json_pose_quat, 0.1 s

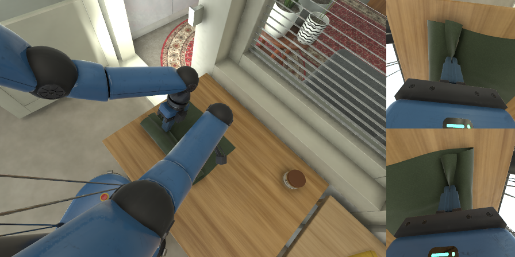R 469 -77 19, -34 0 -94, -94 0 34, 2. L 473 67 25, -34 0 -94, 94 1 -34, 2. Base. Camera 293 -200 679, 35 27 -90, 76 -65 9
{"right": {"position": [0.469, -0.077, 0.019], "rotation": [0.120, 0.695, -0.698, -0.122], "gripper": 0.002}, "left": {"position": [0.473, 0.067, 0.025], "rotation": [0.122, -0.694, -0.699, 0.125], "gripper": 0.002}, "base": [0.000, 0.000, 0.000]}

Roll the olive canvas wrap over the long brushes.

{"right": {"position": [0.472, -0.078, 0.018], "rotation": [0.095, 0.699, -0.703, -0.092], "gripper": 0.018}, "left": {"position": [0.475, 0.068, 0.023], "rotation": [0.095, -0.698, -0.704, 0.092], "gripper": 0.018}}
